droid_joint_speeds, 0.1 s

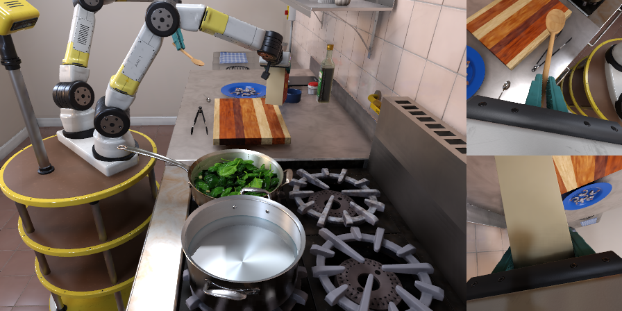R joints 32 22 -11 84 62 61 81, 685 -437 257, 76 38 -52, -45 89 -1, 70. L joints 13 22 23 75 16 89 -95, 571 45 295, -14 -54 -83, -97 24 1, 11. Camera -427 -1225 624, 63 59 -50, 68 -73 0

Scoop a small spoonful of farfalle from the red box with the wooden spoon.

[-0.14, -0.16, 0.11, 0.17, -0.37, 0.46, -0.22, 0.41, 0.27, -0.26, -0.13, -0.34, -0.04, 0.49, 0.02, 1.00]
